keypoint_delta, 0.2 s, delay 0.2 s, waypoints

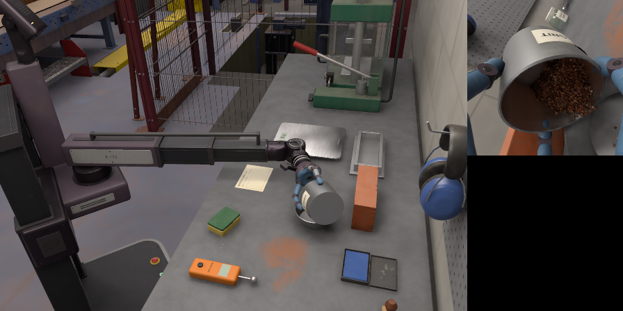R 205 821 995, 16 4 -99, -1 100 3, 102, tips 0 -55 147, 54 33 147, -52 30 147. Camera 926, -4 55 83, 100 7 0

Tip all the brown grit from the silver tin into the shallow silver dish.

R500494500500505505501475494t502512499i453484491m544487491
